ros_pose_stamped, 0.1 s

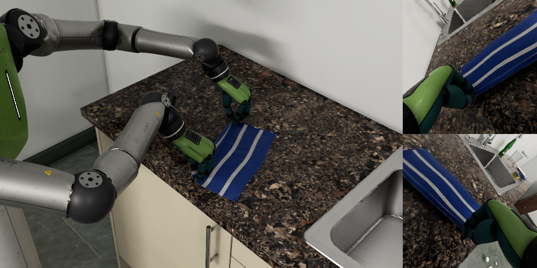R 524 166 940, 1 0 -100, 100 -4 1, 0, tips 15 37 125, 21 49 125, 4 47 126, -13 47 121, -27 49 109. L 580 403 938, 1 0 -100, -97 25 -1, 0, tips 14 -38 125, 20 -49 125, 3 -49 126, -12 -47 122, -27 -49 109. Camera 697 -710 1779, -15 76 -63, 98 20 1
right_pose: {position: {x: 0.5238, y: 0.1660, z: 0.9397}, orientation: {x: 0.720, y: 0.694, z: 0.004, w: 0.005}}
right_gripper: {position: 0.0000}
right_thumb: {thumb_x: 0.0148, thumb_y: 0.0369, thumb_z: 0.1249}
right_index: {index_x: 0.0214, index_y: 0.0489, index_z: 0.1252}
right_middle: {middle_x: 0.0037, middle_y: 0.0468, middle_z: 0.1257}
right_ring: {ring_x: -0.0125, ring_y: 0.0472, ring_z: 0.1212}
right_little: {little_x: -0.0273, little_y: 0.0489, little_z: 0.1095}
left_pose: {position: {x: 0.5800, y: 0.4027, z: 0.9379}, orientation: {x: -0.613, y: 0.790, z: -0.005, w: 0.003}}
left_gripper: {position: 0.0000}
left_thumb: {thumb_x: 0.0136, thumb_y: -0.0379, thumb_z: 0.1252}
left_index: {index_x: 0.0202, index_y: -0.0489, index_z: 0.1251}
left_middle: {middle_x: 0.0031, middle_y: -0.0487, middle_z: 0.1260}
left_ring: {ring_x: -0.0124, ring_y: -0.0473, ring_z: 0.1219}
left_little: {little_x: -0.0271, little_y: -0.0492, little_z: 0.1087}

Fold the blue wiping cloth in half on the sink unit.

right_pose: {position: {x: 0.5151, y: 0.1683, z: 0.9307}, orientation: {x: 0.720, y: 0.694, z: 0.003, w: 0.004}}
right_thumb: {thumb_x: 0.0169, thumb_y: 0.0543, thumb_z: 0.1190}
right_index: {index_x: 0.0201, index_y: 0.0384, index_z: 0.1204}
right_middle: {middle_x: 0.0044, middle_y: 0.0422, middle_z: 0.1233}
right_ring: {ring_x: -0.0125, ring_y: 0.0470, ring_z: 0.1211}
right_little: {little_x: -0.0280, little_y: 0.0491, little_z: 0.1094}
left_pose: {position: {x: 0.5714, y: 0.4050, z: 0.9279}, orientation: {x: -0.612, y: 0.790, z: -0.004, w: 0.002}}
left_gripper: {position: 0.0006}
left_thumb: {thumb_x: 0.0165, thumb_y: -0.0580, thumb_z: 0.1180}
left_index: {index_x: 0.0196, index_y: -0.0391, index_z: 0.1212}
left_middle: {middle_x: 0.0049, middle_y: -0.0424, middle_z: 0.1230}
left_ring: {ring_x: -0.0125, ring_y: -0.0473, ring_z: 0.1219}
left_little: {little_x: -0.0270, little_y: -0.0491, little_z: 0.1087}
